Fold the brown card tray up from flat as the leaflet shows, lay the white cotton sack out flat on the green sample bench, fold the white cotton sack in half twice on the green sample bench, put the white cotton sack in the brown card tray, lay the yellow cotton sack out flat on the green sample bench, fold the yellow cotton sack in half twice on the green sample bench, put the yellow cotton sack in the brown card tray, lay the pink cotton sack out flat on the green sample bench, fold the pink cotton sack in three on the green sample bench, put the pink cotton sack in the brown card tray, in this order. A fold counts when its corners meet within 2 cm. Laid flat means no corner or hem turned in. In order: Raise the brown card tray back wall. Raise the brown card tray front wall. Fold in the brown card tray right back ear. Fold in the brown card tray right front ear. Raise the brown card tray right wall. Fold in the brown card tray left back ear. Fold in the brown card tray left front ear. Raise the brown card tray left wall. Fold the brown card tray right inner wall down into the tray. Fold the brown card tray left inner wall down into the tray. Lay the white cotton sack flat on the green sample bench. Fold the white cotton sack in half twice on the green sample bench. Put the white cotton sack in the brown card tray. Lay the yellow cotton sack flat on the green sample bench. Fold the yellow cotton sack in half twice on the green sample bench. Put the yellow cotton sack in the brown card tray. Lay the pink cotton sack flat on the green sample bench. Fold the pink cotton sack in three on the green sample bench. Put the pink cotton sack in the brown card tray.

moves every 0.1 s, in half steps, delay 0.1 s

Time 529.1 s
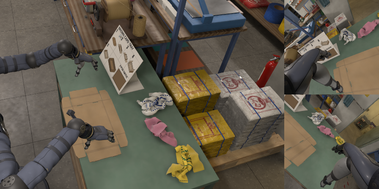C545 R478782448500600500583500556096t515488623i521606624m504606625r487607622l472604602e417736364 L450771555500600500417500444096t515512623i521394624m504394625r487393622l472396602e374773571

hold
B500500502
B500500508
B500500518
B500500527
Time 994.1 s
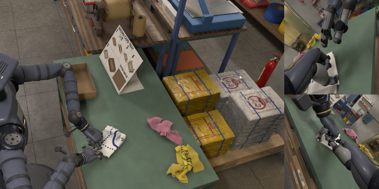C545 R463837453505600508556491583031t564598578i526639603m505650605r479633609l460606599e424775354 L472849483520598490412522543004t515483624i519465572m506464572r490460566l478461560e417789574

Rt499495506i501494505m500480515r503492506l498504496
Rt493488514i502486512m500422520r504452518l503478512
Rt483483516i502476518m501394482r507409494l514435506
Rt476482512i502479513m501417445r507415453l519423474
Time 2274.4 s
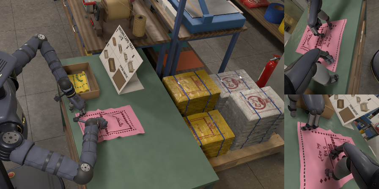C545 R470851516501600503529497596038t515519625i524573625m506572625r490540566l478539559e465791411 L434850544486599507410484540040t515480624i524426625m506426625r490459566l479461560e373770612

L496478497
Rt501496501 L500476500
L499480498i499501500
R500510496t501497501 L499488498
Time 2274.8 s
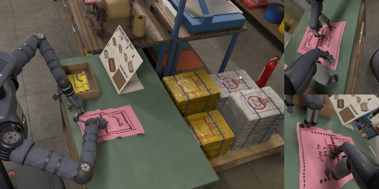C545 R470851516501600503529497596039t515519625i524573625m506572625r490540566l478539559e465791411 L432846544486599507410484540040t515480624i524425625m506426625r490459566l479461560e372768612

L502496499
Rt501498500 L503500501
hold
R501510497t501497500i500501500m500502500 Lt500502500i500498500m500498500
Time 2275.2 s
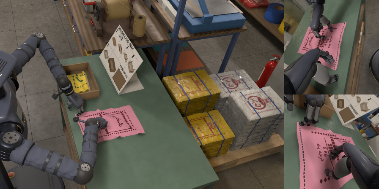C545 R470850515501600503529497596038t515519625i524573625m506572625r490540566l478540559e465791411 L432844543486599507410484541040t515480624i523426625m506426625r490459566l479461560e372768612

R501496497t501487499i500509500m500510500 L503486501t500508500i500492500m500492500
R502478495500502500500t501485499 L503468501500498500500
R507452483499510503500t500490499i500507500 L510452511500492500500t500506500
R512434467496522505500t499500500 L520442521498482501500e486470503
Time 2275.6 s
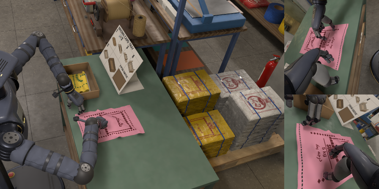C545 R470847514500600502530498595058t516508624i524581625m506581625r490540566l478540559e465790411 L433840544485599506409484539054t515487624i523419625m506418625r490459566l479461560e371766612

R518430451495532507500t499504500 L530442532498474501500e487468502
R522434442493536508500t500504500 L537448537498470501500
R525438438491538509500 L541450540496468502500
R524438436491540509500 L540452543496468502500
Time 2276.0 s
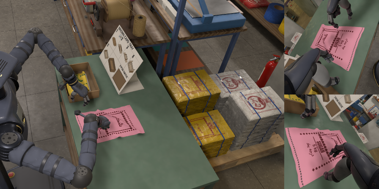C545 R474833503495600498552504585057t515510624i524582625m506582625r490540566l478540559e465783403 L439828551484599501403484521056t515488624i523418625m506418625r490459566l479461560e369760613

R522438437492540511500e492456466 L538452544498468501500
R522438437490540512500 L537452542498468501500
R519448445491534509500 L533458535498472501500
R515460459494524505500 L527468527498478501500
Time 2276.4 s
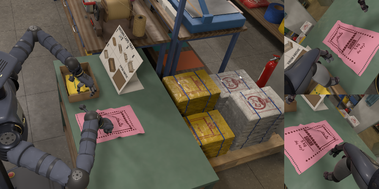C545 R479819489487599495574513565057t515511624i524582625m506582625r490540566l478540559e463774395 L448817560484599495401483497056t515488624i523418625m506418625r490459566l479461560e368757612

R510476475496514505500 L515482517500488500500
hold
hold
hold
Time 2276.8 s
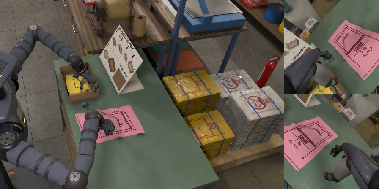C545 R480815485484598494580517558057t515511624i524582625m506582625r490540566l478540559e462771392 L451814562484598494402483490056t515488624i523418625m506418625r490459566l479461560e369755612

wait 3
R500500500 L499500498
hold
hold
R502510508499502498500 L521510501500498500500
R505520518 L544522502502498499500e540494486
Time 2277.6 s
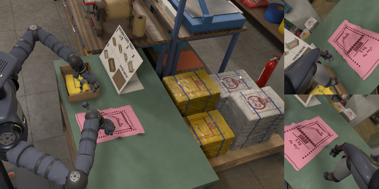C545 R480815485484598494579517558057t515511624i524582625m506582625r490540566l478540559e462771392 L450814562484598494402483490056t515488624i523418625m506418625r490459566l479461560e369755612

R510534529499502498500 L571536502502498499500
R512542537499502498500 L591542503502498499500
R511546539499502498500 L598548502504498498500
R509544540498502496500 L598548504504496498500
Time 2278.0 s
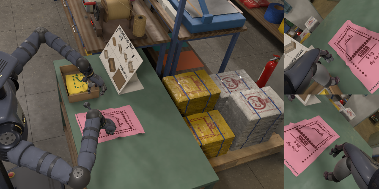C545 R482822490485599493581516557057t515511624i524582625m506582625r490540566l478540559e464774398 L465821563484599494402483488056t515489624i523418625m506418625r490459566l479461560e382756607

R509544540500502496500 L598546502503496496500
R510544537500504496500e510516542 L598546502503498496500e577528452
R510544537 L598548502504498498500e575530444
R510544537498502496500 L596548503504496495500e570532440
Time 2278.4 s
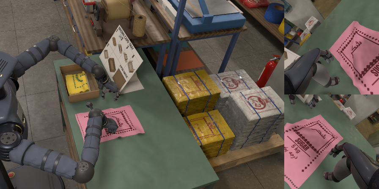C545 R484832499487599493582515555057t515511624i524582625m506582625r490540566l478540559e467778408 L486831563484599496402484486056t515489624i523418625m506418625r490459566l479461560e399762598

R508544529 L575546502
R507540519 L553542502
R505538509 L530538502
R502536504 L516536501
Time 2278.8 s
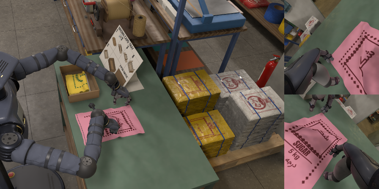C545 R487841505488599492583515554057t515511624i524582625m506582625r490540566l478540559e468783415 L503841564486599497402485484056t515489624i523418625m506418625r490459566l479461560e411770586

R503534501 L510534502
R504530500 L509532500
R503520501 L507520501
Re499498503 L504508503
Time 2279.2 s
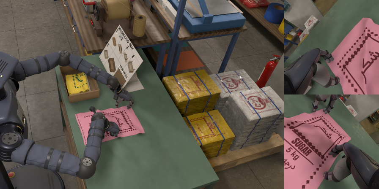C545 R487849506488599492583514554057t515511624i524582625m506582625r490540566l478540559e467787416 L506849564486599498402486484056t515489624i523418625m506418625r490459566l479461560e414775583

L504502507
R500502500500502500500 L505502511
L506502512
R500502500500500500500 L507502514i501499500
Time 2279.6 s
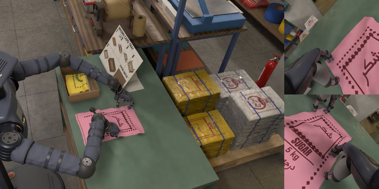C545 R487850506489599492583514554056t515511624i524582625m506582625r490540566l478540559e467787416 L507850565487599498402486484055t515489624i523418625m506418625r490459566l479461560e414776582

R500500500i500501500m500501500 L507500514
R499496498 L507496514
R500482500 L506482508i500499500
R500466500 L500466504
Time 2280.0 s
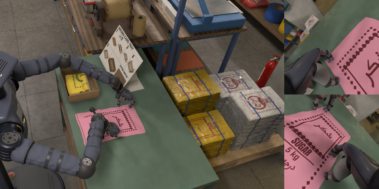C545 R487850506489599492583514554057t515511624i524582625m506582625r490540566l478540559e467787416 L508849568487599498402486484056t515489624i524418625m506418625r490459566l479461560e415777581

R498456492 L477456498
R494456483501498502500 L450456494
R490456476e498490483 L425454489498502501500e447452559
R490456471501498502500e497472468 L408456486497504504500e434452560
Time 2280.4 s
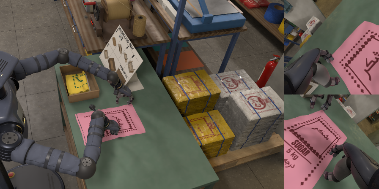C545 R487841504488599493583514554057t515511624i524582625m506583625r490540566l478540559e467783413 L503841568487599498402487484056t515489624i524418625m506418625r490459566l479461560e411771587

R490456467502498504500 L401456486e429456559
R490454467502498504500 L399456486496502502500
R490456467499496503500 L401456486495502503500
R491458469499496503500 L401456486496504505500
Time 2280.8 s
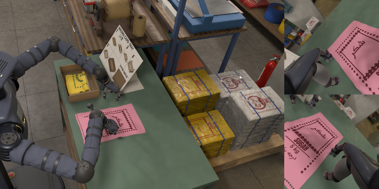C545 R484832498487599494582515556057t515511624i524582625m506583625r490540566l478540559e466778406 L483832565486599497402486486056t515489624i524418625m506418625r490459566l479461560e396762600

R491458469502498504500 L400456484e428472535
R489458470502498504500 L402458485497502504500
R492464475 L421466486
R495476482499498503500 L444476491497502504500
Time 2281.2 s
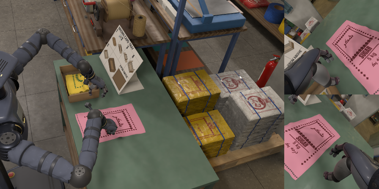C545 R483823492485599494580516557057t515511624i524582625m506583625r490540566l478540559e464774398 L464823562485599495402485488056t515489624i524418625m506418625r490459566l479461560e379757608

R498490492 L471486497
hold
hold
L500500500500500500500
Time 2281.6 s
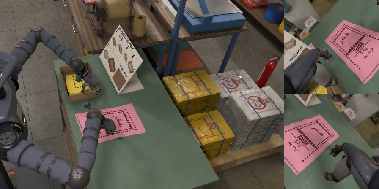C545 R481819489484598493580517558057t515511624i524582625m506583625r490540566l478540559e463773396 L453819561484598494402483489056t515489624i524418625m506418625r490459566l479461560e374756610

hold
R499502503 L502504499
R500518513502502495500 L509520491502498495500
R502540526504506491500 L516542483504492491500
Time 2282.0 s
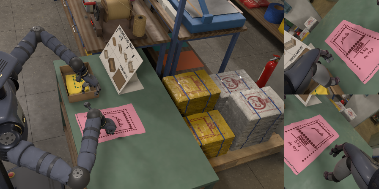C545 R481819489484598493580517558057t515511624i524582625m506583625r490540566l478540559e463773397 L454819561484599494402483489056t515489624i524418625m506418625r490459566l479461560e374756610

R502564544506508486500 L527566473504488487500
R501582555509510482500e510544546 L535582467506486481500e551536485
R501586555509510482500e508548547 L532586466506486481500e557544480
R501580547508508485500e504550543 L526580471504488482500e551548481
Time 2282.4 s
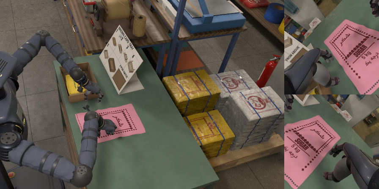C545 R482829496492600497583508555057t515511624i524582625m506583625r490540566l478540559e465780403 L458830556492600496402491483056t515489624i524417625m506418625r490459566l479461560e382762608

R500566527506506490500e498542528 L515566481
R498550510 L505550493
R499536503 L499536498501500497500
R500526500 L497526499
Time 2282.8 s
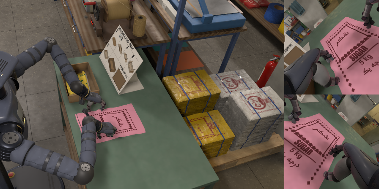C545 R483847504500600502586498550057t515511624i524582625m506583625r490540566l478540559e465788410 L464847552502600498403501476056t515489624i524417625m506418625r490459566l479461560e389770605

R500514500 L500514500
hold
hold
hold
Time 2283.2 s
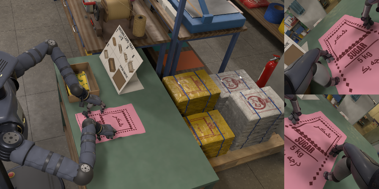C545 R483850504501600503586498550057t515511624i524582625m506583625r490540566l478540559e465790410 L463850551502600499403502476056t515489624i524417625m506418625r490459566l479461560e390773604

hold
hold
L499498503
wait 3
R500502500 L502502499
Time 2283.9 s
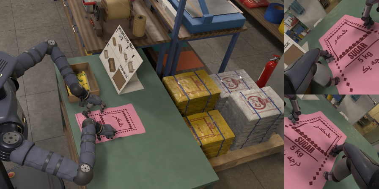C545 R483850504501600502586498550057t515511624i524582625m506583625r490540566l478540559e465790410 L463850552503600499403502476056t515489624i524417625m506418625r490459566l479461560e389773605

R500504500 L502506499
R500508500 L500508500
R500508500 L498510501
R499512498
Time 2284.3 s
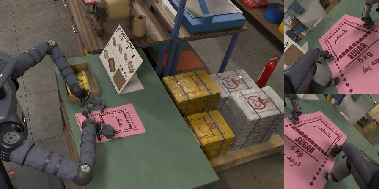C545 R483851504501600503586498550057t515511624i524582625m506583625r490540566l478540559e465791410 L464851552503600499403502476056t515489624i524417625m506418625r490459566l479461560e390773604

R500512500t500501501
L500510500
hold
Lt501500501
hold
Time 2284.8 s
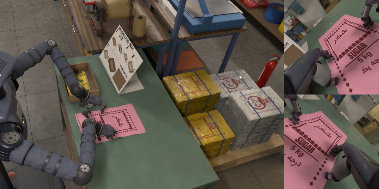C545 R483851504500600502586499550057t515511625i524582625m506583625r490540566l478540559e465791410 L463851551502600499403502476056t514488624i524417625m506418625r490459566l479461560e390773604

hold
Rt500505500i500495500m500495500 Lt501495500i500505500m500505500
Lt501496500
Ri500495500m500495500 Li500505500m500505500
Ri500495500m500495500 L501510502t501495500i500505500m500505500
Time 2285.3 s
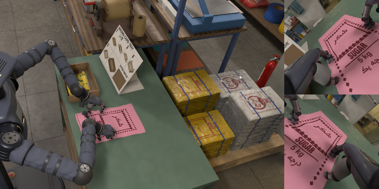C545 R483851504500600502586499550052t514512624i524578625m506579625r490540566l478540559e465791410 L463851551502600499403502476051t514487625i524422625m506422625r490459566l479461560e390773604

R502510499t501505500i500495500m500495500 Li500505500m500505500
Ri500495500m500495500 Li500505500m500505500
R502512499t501505500i500495500m500495500 Lt501495500i500505500m500505500
Rt500505500i500495500m500495500 Li500505500m500505500
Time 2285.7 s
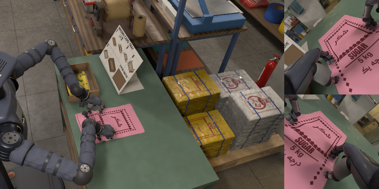C545 R482851504500600502586499550045t515513624i524573625m506574625r490540566l478540559e465791410 L463851551502600499403502476044t515486624i524427625m506427625r490459566l479461560e390773604

Ri500495500m500495500 Lt500495500i500505500m500505500
R502510499t501506500i500495500m500495500 Lt500495500i500505500m500505500
Rt501506500i500495500m500495500 Lt500494500i500505500m500505500
Rt501506500i500495500m500495500 Lt500494500i500505500m500505500
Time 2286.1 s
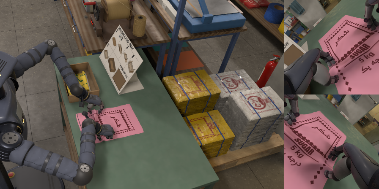C545 R482851504500600502586499550035t515516624i524566625m506567625r490540566l478540559e465791410 L463851551502600499403502476034t514482624i524434625m506434625r490459566l479461560e390773604

R502512499t500506500i500495500m500495500 Lt501494500i500505500m500505500
Rt500506500i500495500m500495500 Lt501494500i500505500m500505500
Rt500506500i500495500m500495500 Lt501494500i500505500m500505500
Rt500506500i500494500m500495500 Lt500494500i500505500m500505500
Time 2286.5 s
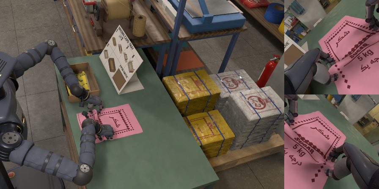C545 R482851504500600503586498550025t515521624i524560626m506561625r490540566l478540559e465791410 L463851551502600499403502476022t515477624i524440625m506440626r490459566l479461560e390773604

Rt500506500i500494500m500495500 Lt500494500i500505500m500505500
Rt500506500i500494500m500495500 L501512502t500494500i500506500m500505500
Rt500506500i500494500m500495500 Lt500494500i500506500m500505500
Rt500506500i500494499m500495500 Lt501494500i499506500m500505500
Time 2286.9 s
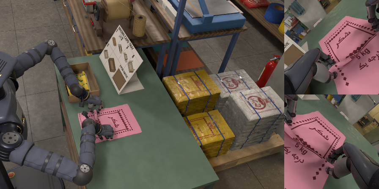C545 R482851504501600503586498550013t514526624i524553626m506555625r490540566l478540559e465791410 L463851551503600499403502476010t514471625i524446626m506446626r490459566l479461560e390773604

Rt501507500i500495499m500495500 Lt501493500i499506499m500506500
R504512498t501503500m500494500 L499512503t501497499m500504499
Rt501505499m500498499 Lt501491498i499505498m500503498r500500499l500500499
Rt501511498i498496499m500495498r500500499 Lt501486497i498507498m500505497r500500497l500500497
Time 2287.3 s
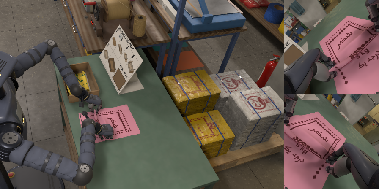C545 R483850504501600503586498551007t515527625i524548625m506551626r490540566l478540559e465791410 L463850551503600499403502476004t515470625i524451625m506451626r490459566l479461560e390773604

Rt501516496i498495498m499494497r500500497l500500497 Lt501484496i498507497
R502512499t501517496i498495498m499493497l501500497 Lr500500497l501500497
Ri498495498r500500497 Lm499505498r500500497l501500498
Rr500500497l501501498 Lt502485496i498506498l500500498
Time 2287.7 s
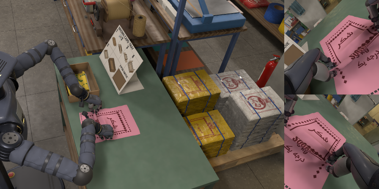C545 R482850504501600503586498551003t515530625i524546624m506550626r490540563l479540557e465791410 L463850551503600499403502476001t515468625i524452625m507452625r490460562l479461556e390773604

Rl501501498 Lr500500497l500500498
Rr500500497l500500498 L499512503l500500498
Rr500501497l500500498 Lr499500497l500499498
Rt501516495i498494497m499493496l500500498 Lt502481494i496508497m499506497r499499498l500499498
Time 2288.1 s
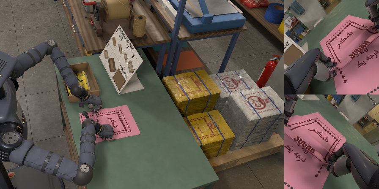C545 R483851505501600503586498550000t516533624i523546624m506548625r490540560l479540554e465791410 L463850551503600499403502476000t515468625i525452625m506453625r491460559l479460554e390773604

Rt502523491i497490495m499490494r500501498l500501498 Lt503474491i495512495m499509495
R502508499t502524491r500501498 L499510503t503473490m499510494r500499499l500499499
R502504499i495491496l500501499 L500506504r500499499l500499499
R502496499r500501499l500501499 L502496504
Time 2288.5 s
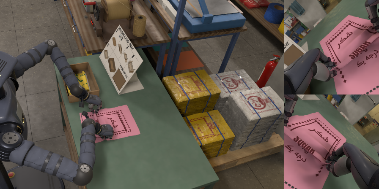C545 R482851505501600503586498550000t516534624i525545624m505548625r490541557l478541552e465791410 L463850551503600499403502476000t514467625i524452625m505453625r490459557l478459552e390773604

R501480497498502501500r500501499 L502480504499500503500r500499499
R501464497t502523491 L501464502499502503500r500499499
R498454496499502503500i497489495m500490495r499501499 L501454502499502503500
R496450497500502504500 L499450503497502504500r500499499
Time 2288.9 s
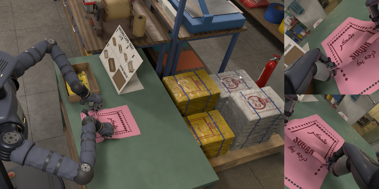C545 R483845504500600502587499550000t515534624i522547625m505547624r490542556l478542551e465789410 L464845552501600498403501477000t514467625i524452625m505453625r490458556l478458551e389771605

R498442496498502505500 L498442501498502505500e494462501
R496436497496502506500r500501500e508460503 L497434499498500505500e494456501
R496430497496500506500e508456503 L497430499497500508500e490456503
R495428498496500506500e506460504 L496428500497500508500e489460501
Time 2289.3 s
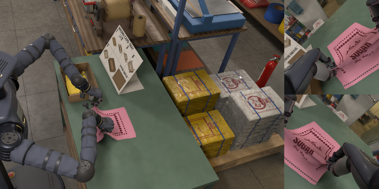C545 R482834504496600502588503548000t514534624i522547624m503547625r490543556l478542551e467783410 L464834551498600497403497477000t514466625i524452625m505453625r490457556l478458551e387763605

R495430498496500506500e505462504 L493428499497500508500e490462498
R495434498496500509500 L495434498497500508500e489466501
R496446497 L497448499496500506500e493474499
R497464499497500504500 L497464499498500505500
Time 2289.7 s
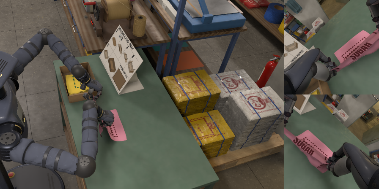C545 R480817504490600499587509548000t514534624i522547624m503547625r490543556l478542551e468774411 L462818551492600494403491477000t514466625i524452625m505453625r490457556l478458551e385755605

R497484499 L498482501
L500494500
R502500499
hold
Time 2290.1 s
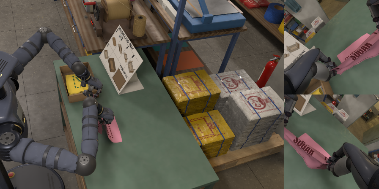C545 R480814503489599498587510548000t514534624i522547624m503547625r490543556l478542551e468772411 L462814551490599494403489477000t514466625i524452625m505453625r490457556l478458551e385753605

hold
hold
hold
hold
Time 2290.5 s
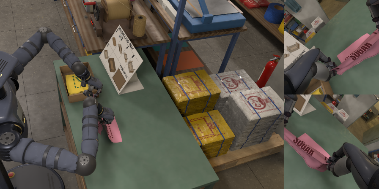C545 R480814504489599498587510548000t514534624i522547624m503547625r490543556l478542551e468771411 L462814551490599494403489477000t514466625i524452625m505453625r490457556l478458551e385753605

hold
hold
hold
hold
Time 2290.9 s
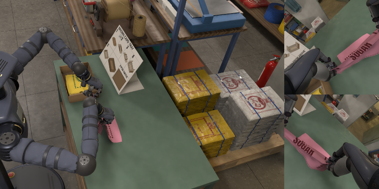C545 R480814504489599498587510548000t514534624i522547624m503547625r490543556l478542551e468772411 L462814551490599494403489477000t514466625i524452625m505453625r490457556l478458551e385753605

hold
hold
hold
hold
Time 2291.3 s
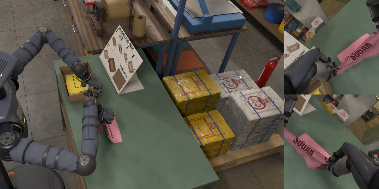C545 R480814504489599498587510548000t514534624i522547624m503547625r490543556l478542551e468772411 L462814551490599494403489477000t514466625i524452625m505453625r490457556l478458551e385753605

hold
hold
hold
hold
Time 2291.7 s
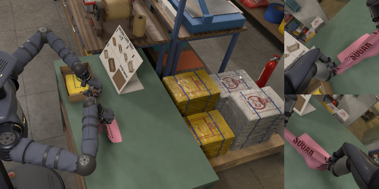C545 R480814504489599498587510548000t514534624i522547624m503547625r490543556l478542551e468772411 L462814551490599494403489477000t514466625i524452625m505453625r490457556l478458551e385753605

hold
R496492497 L496492500
R491480496 L492480497
R485464492499500503500 L484464495499500503500
R478450491 L478450491
R472436489497500504500 L474436489497500504500
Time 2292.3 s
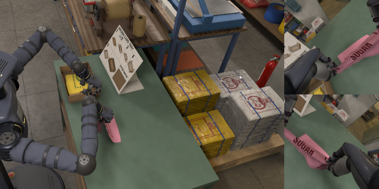C545 R478810503488599498587511548000t514534624i522547624m503547625r490543556l478542551e468770411 L460810550490599493403488477000t514466625i524452625m505453625r490457556l478458551e384751605

R469428489498500505500 L469428489498500505500e481464498
R464430487498498505500 L464430487498502505500e480464497
R461438484496498506500 L461436484496502506500e480470497
R452448480496500509500 L452448480496500509500
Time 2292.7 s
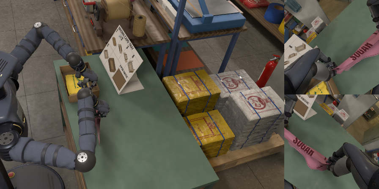C545 R471796500486599497587514548000t514534624i522547624m503547625r490543556l478542551e467762411 L454795548487599492404485478000t514466625i524452625m505453625r490457556l478458551e380744605

R442460478495500512500 L443458477497500511500
R435470475495500512500 L435470475496500513500
R430476473494500514500e495476496 L430476473494500514500
R427486472493500517500 L427484472495500516500
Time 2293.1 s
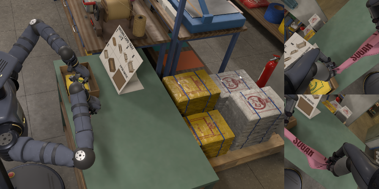C545 R459786496478597494585522547000t514534624i522547624m503547625r490543556l478542551e467757411 L441786543480597489405478478000t514466625i524452625m505453625r490457556l478458551e376740605

R427492472493500517500 L427490472494500519500
R429500471492500520500e495486496 L429498471492500520500e485492501
R430504473490500521500e493474490 L429506471490500521500e485494501
R435508475492500520500e494480492 L435508475492500520500
